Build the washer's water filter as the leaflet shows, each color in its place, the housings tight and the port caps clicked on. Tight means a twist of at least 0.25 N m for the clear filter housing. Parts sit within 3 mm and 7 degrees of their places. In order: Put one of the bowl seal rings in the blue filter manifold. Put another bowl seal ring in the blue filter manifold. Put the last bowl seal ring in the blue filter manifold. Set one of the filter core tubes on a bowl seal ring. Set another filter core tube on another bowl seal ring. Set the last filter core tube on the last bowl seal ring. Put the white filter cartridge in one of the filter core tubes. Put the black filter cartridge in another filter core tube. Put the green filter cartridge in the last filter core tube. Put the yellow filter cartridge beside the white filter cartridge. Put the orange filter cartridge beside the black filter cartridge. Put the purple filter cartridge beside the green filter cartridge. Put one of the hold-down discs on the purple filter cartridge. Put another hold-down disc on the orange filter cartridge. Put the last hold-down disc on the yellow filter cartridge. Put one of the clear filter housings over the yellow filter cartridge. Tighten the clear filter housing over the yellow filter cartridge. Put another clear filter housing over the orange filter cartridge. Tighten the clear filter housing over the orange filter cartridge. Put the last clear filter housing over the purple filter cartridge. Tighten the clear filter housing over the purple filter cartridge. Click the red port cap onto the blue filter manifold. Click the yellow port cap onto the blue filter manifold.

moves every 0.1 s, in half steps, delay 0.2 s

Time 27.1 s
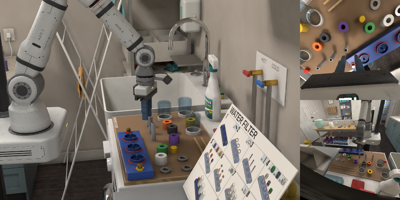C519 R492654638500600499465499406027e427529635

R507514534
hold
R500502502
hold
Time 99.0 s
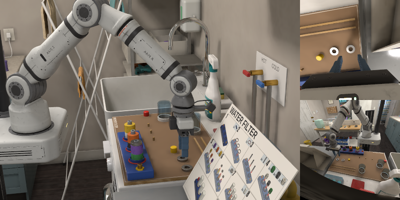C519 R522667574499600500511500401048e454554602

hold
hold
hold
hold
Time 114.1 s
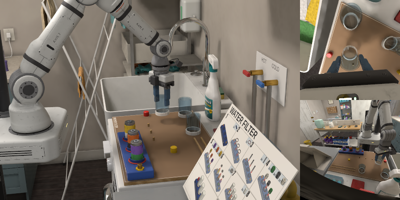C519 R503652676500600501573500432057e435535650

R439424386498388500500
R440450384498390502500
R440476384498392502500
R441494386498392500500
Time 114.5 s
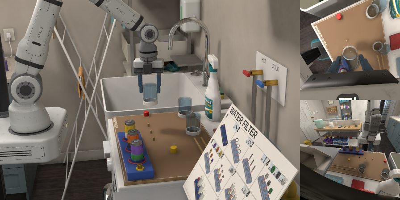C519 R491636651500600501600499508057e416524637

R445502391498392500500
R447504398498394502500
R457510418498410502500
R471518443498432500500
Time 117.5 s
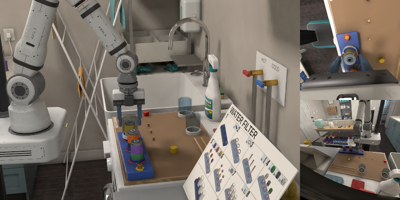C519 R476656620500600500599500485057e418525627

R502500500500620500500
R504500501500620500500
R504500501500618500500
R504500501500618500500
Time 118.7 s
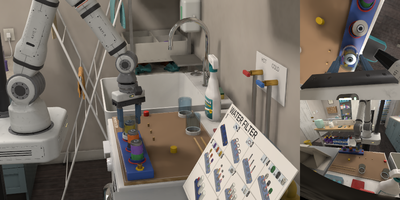C519 R476656622500600500405500468057e418525627

R502498498500618500500
R502498498500618500500
R502498498500618500500
R502498498500618500500
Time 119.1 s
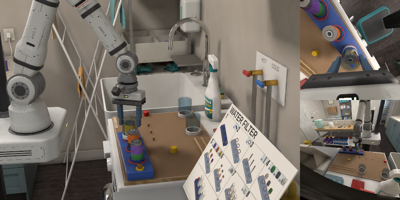C519 R476657622500600500416500554057e418525627

R502498498500612500500
R500498500500570500500
R500498500500524500500
R500498500500504500500
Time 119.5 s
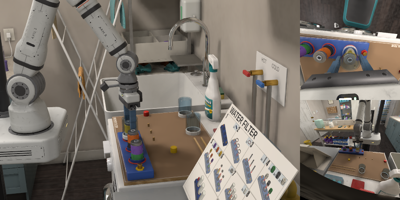C519 R477657621500600500483500598057e418525627

hold
hold
R500498500500500500514
R500498500500500500509
hold
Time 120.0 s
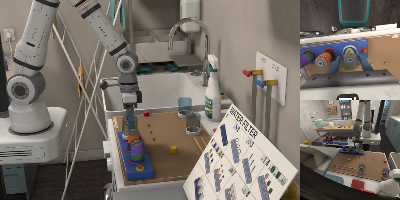C519 R477657621500600500487500599057e418525627

R500500500
R500500500500492500500
R500500500500450500500
R498500500500406500500
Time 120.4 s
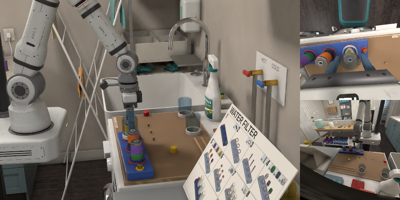C519 R477656621500600500486500599066e418525627

R498502500500386500500
R500500500500382500500
R500500500500382500500
R500500500500382500500
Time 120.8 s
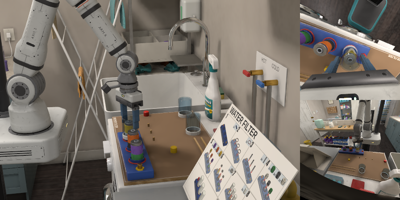C519 R476657621500600500427500568066e418525627

R500500500500382500500
R500500500500382500500
R500500500500382502500
R500498500500382502500
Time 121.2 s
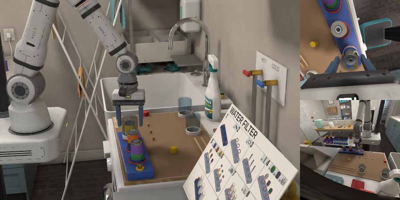C519 R476657621500600500401500486066e418525627

R500498500500382500500
R500500500500382500500
R498500500500382500500
R500500500500382500500
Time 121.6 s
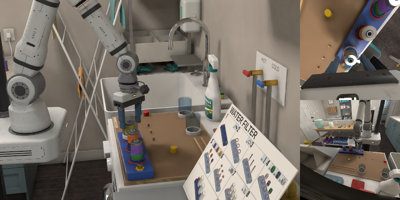C519 R476656621500600500448500414066e418525627

R500500500500382500500
R500500500500382500500
R500500500500382500500
R500500500500382500500
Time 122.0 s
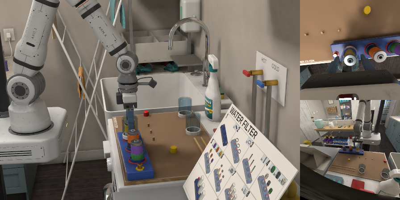C519 R476657621500600500534500406066e418525627

R500500500500382500500
R500500500500382500500
R500500500500382500500
R500498500500390500460
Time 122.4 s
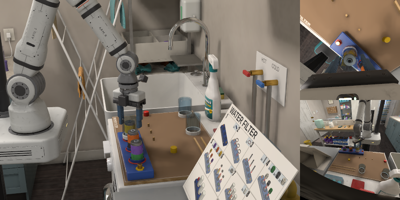C519 R476657620500600501594500467066e418525627

R500498500500430500460
R500500500500474500460
R502500500500496498460
R502500500500510500490
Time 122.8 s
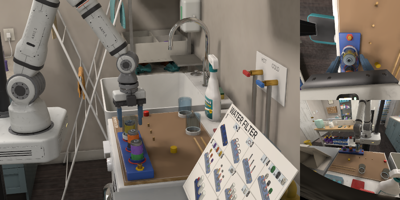C519 R476657620500600500595500530058e418525627

R502500500500552500490
R502500500500594498490
R502500500500614500500
R502500500500620500500
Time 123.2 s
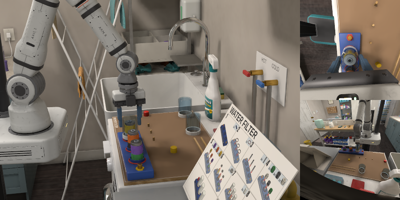C519 R476657620500600501600500506057e418525627

R502500500500620500500
R502500500500618500500
R502500500500618500500
R502500500500620500500
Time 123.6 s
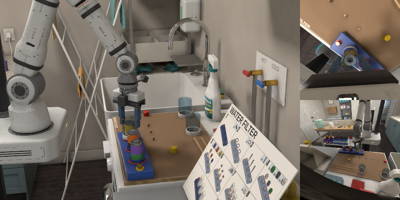C519 R475657621500600501568500427057e418525627

R502500500500620500500
R502500500500618500500
R502500500500618500500
R502500500500620502500
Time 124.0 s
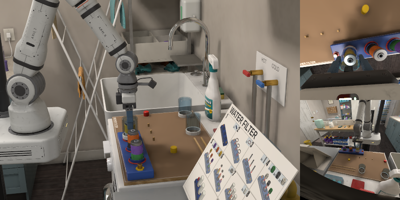C519 R475657621501600500486500401057e418525627

R502500500500620502500
R502500500500618500500
R502500500500618500500
R502500500500620500500
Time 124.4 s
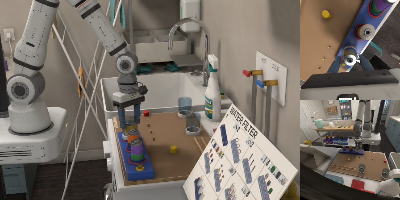C519 R476657621500600500414500449057e418525627

R502500500500620500500
R502500500500618500500
R502500500500618500500
R502500500500620500500
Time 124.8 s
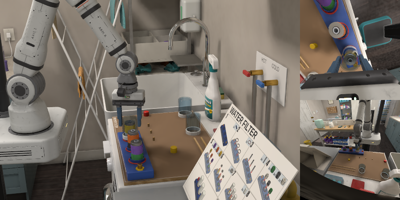C519 R476657621500600500406500534057e418525627

R502500500500620500500
R502500500500610500500
R502500500500568500500
R502500500500526500500
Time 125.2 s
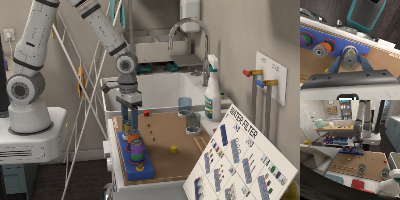C519 R476657621500600500467500594057e418525627

hold
hold
R502500500500500500514
R502500500500500500509
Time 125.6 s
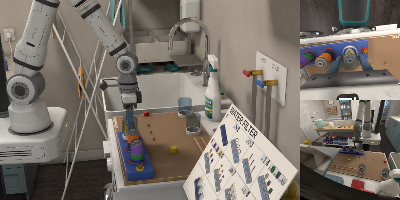C519 R476657621500600500487500599057e418525627

hold
hold
R500498500500492500500
R500500500500450500500
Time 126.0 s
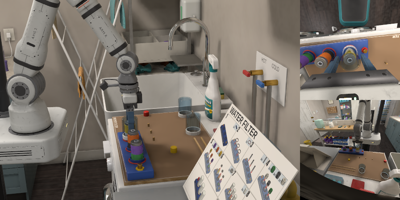C519 R477657621500600500487500599066e419525627

R500500500500406500500
R498500500500386500500
R500498500502382500500
R500500500502382500500
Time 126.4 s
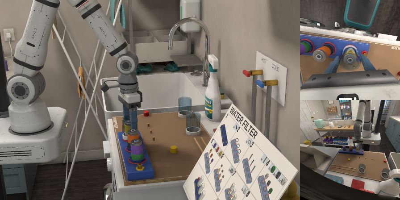C519 R477657621500600499443500582066e418525627

R500500500500382500500
R500500500500382500500
R500498500500382500500
R500500500500382500500
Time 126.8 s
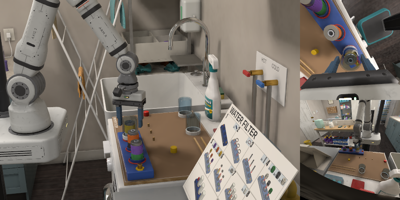C519 R476657621500600500400500508066e419525627

R500500500500382500500
R500500500500382500500
R500500500500382500500
R498500500500382500500
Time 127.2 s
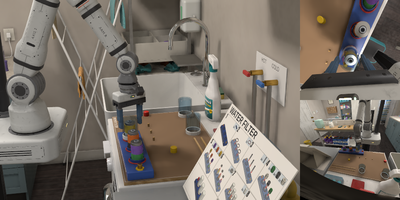C519 R476657621500600500431500428066e419525627

R498500500500382500500
R500498500500382500500
R500500500500382500500
R500500500500382500500
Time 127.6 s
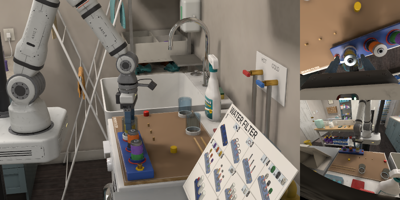C519 R475657621500600500512500401066e418525627

R500500500500382500500
R500500500500382500500
R500500500500382500500
R500498500500382500500
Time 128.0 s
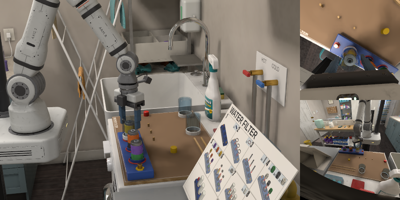C519 R476657621500600500585500447066e419525627

R500498500500390500460
R500500500500430498460
R500500500500474498460
R500500498500496500460
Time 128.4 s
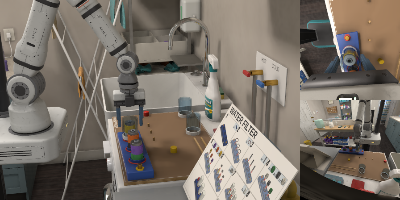C519 R476657621500600500597500526062e419525627

R502500498500510500490
R502500498500552500490
R502500498500594500490
R502500498500616500500
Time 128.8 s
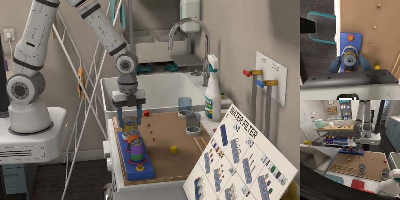C519 R476657621500600501597500524057e418525627

R502500498500620500500
R502500498500620500500
R502500498500620500500
R502500498500620500500
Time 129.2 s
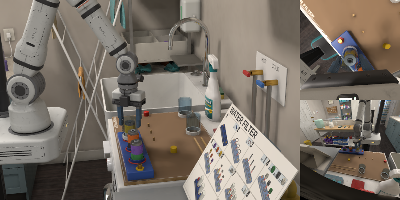C519 R476657621500600500583500444057e418525627

R502500500500620500500
R502500500500622500500
R502500500500622500500
R502500500500620500500
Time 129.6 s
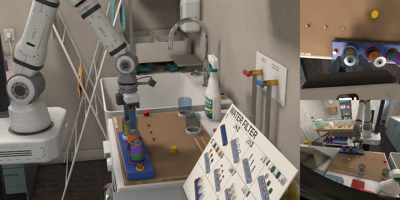C519 R475657621500600500509500400057e419525627

R502500500500620500500
R502498500500620500500
R502498500500620500500
R502498500500620500500
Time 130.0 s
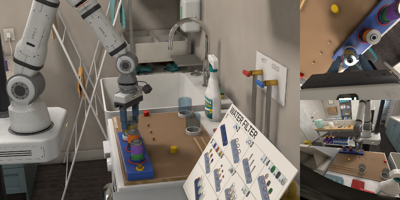C519 R476657621500600500428500431057e419525627

R502498500500620500500
R502498500500620500500
R502498500500620500500
R502498500500620500500
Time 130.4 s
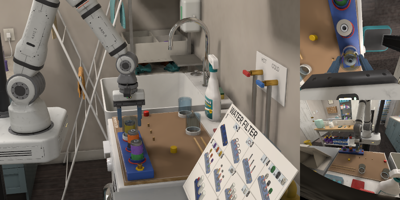C519 R476657621500600500401500512057e419525627

R502498500500620500500
R502498500500622500500
R502498500500614500500
R502498500500570500500
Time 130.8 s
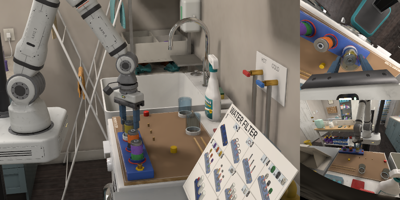C519 R476657621500600500447500585057e419525627

R502498500500526500500
hold
hold
R502498500500502500514
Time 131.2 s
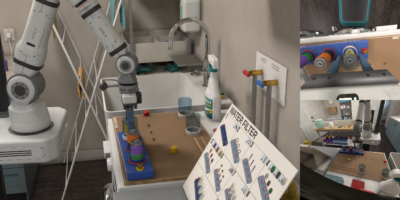C519 R476657621500600500486500599057e419525627

R502498500500502500509
hold
R500500500500500500500
hold
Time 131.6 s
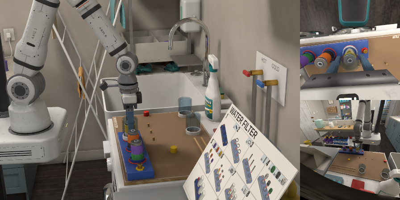C519 R476657621500600500487500599070e419525627

R500500500
R500500500500492500500
R500500500500452500500
R500500500500410500500
